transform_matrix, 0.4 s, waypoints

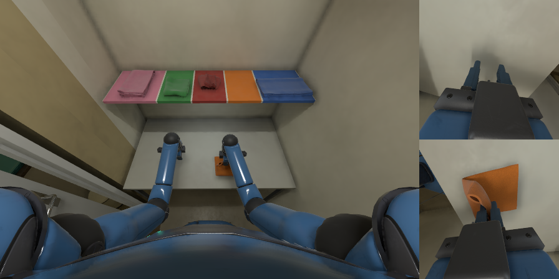R 495 -100 902, -1 0 -100, 100 0 -1, 11. L 545 189 909, 17 0 -99, -98 -3 -17, 40. Base. Head 0 54. Camera 104 0 1694, 58 0 -81, 0 -100 0
right matrix: -0.001 1.000 -0.015 0.495 1.000 0.001 0.000 -0.100 0.000 -0.015 -1.000 0.902; gripper: 0.011
left matrix: 0.030 -0.985 0.171 0.545 -1.000 -0.030 0.003 0.189 0.002 -0.171 -0.985 0.909; gripper: 0.040
base: 0.000 0.000 0.000
head: 0.001 0.948

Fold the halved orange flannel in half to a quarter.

right matrix: 0.000 0.995 -0.104 0.533 1.000 0.000 -0.001 -0.099 -0.001 -0.104 -0.995 0.870; gripper: 0.007
left matrix: 0.030 -0.985 0.170 0.545 -1.000 -0.031 0.001 0.189 0.004 -0.170 -0.985 0.909
